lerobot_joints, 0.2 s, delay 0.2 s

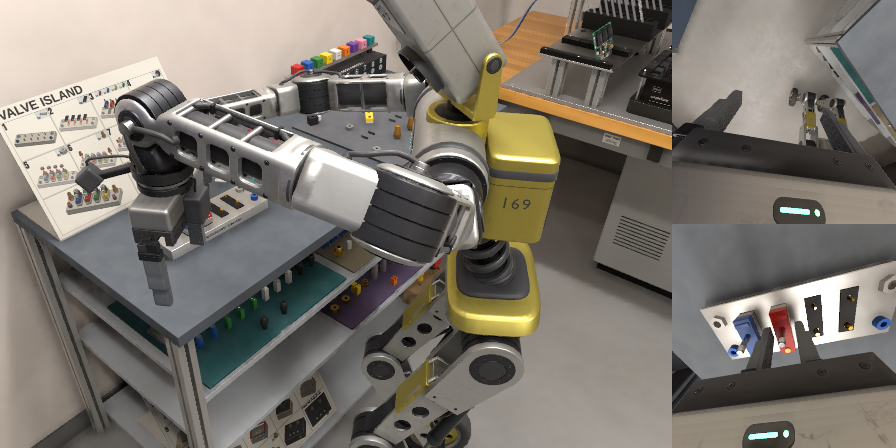R joints 80 15 -79 58 -103 91 75, 567 -101 59, 0 0 -100, -55 -83 0, 30. L joints -14 124 28 95 124 -97 20, 385 383 317, 0 0 -100, 0 -100 0, 110. Torso joints 381. Base. Camera 103 933 805, 12 -80 -59, -99 -15 1
{"right_j1.pos": 79.6, "right_j2.pos": 14.8, "right_j3.pos": -79.4, "right_j4.pos": 57.8, "right_j5.pos": -102.6, "right_j6.pos": 91.1, "right_j7.pos": 75.5, "right_grip.pos": 28, "left_j1.pos": -14.4, "left_j2.pos": 124.3, "left_j3.pos": 28.4, "left_j4.pos": 94.7, "left_j5.pos": 124.1, "left_j6.pos": -96.7, "left_j7.pos": 19.7, "left_grip.pos": 100, "t1.pos": 381.3, "forward.pos": 0.0, "left.pos": 0.0, "turn_left.pos": 0.0}

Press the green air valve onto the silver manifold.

{"right_j1.pos": 83.6, "right_j2.pos": 15.3, "right_j3.pos": -77.9, "right_j4.pos": 58.9, "right_j5.pos": -100.6, "right_j6.pos": 95.4, "right_j7.pos": 76.0, "right_grip.pos": 28, "left_j1.pos": -14.4, "left_j2.pos": 124.2, "left_j3.pos": 28.4, "left_j4.pos": 94.7, "left_j5.pos": 124.0, "left_j6.pos": -96.7, "left_j7.pos": 19.7, "left_grip.pos": 100, "t1.pos": 381.3, "forward.pos": 0.0, "left.pos": 0.0, "turn_left.pos": 0.0}
